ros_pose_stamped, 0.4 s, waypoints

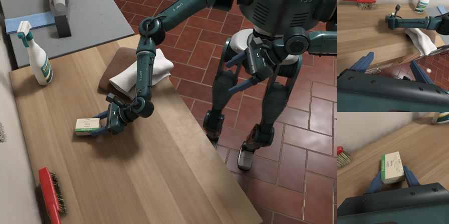R 600 -528 27, 31 -80 -51, -94 -35 -1, 55. L 423 -101 266, 21 -67 -71, -95 -31 0, 101. Camera 1099 -91 940, -57 -18 -80, -32 95 2
right_pose: {position: {x: 0.5995, y: -0.5276, z: 0.0269}, orientation: {x: 0.714, y: -0.496, z: 0.409, w: 0.278}}
right_gripper: {position: 0.0547}
left_pose: {position: {x: 0.4234, y: -0.1006, z: 0.2657}, orientation: {x: 0.747, y: -0.544, z: 0.308, w: 0.226}}
left_gripper: {position: 0.1009}

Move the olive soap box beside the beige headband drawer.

right_pose: {position: {x: 0.5993, y: -0.5273, z: 0.0191}, orientation: {x: 0.714, y: -0.495, z: 0.411, w: 0.278}}
right_gripper: {position: 0.0817}
left_pose: {position: {x: 0.4234, y: -0.1006, z: 0.2657}, orientation: {x: 0.749, y: -0.543, z: 0.307, w: 0.224}}
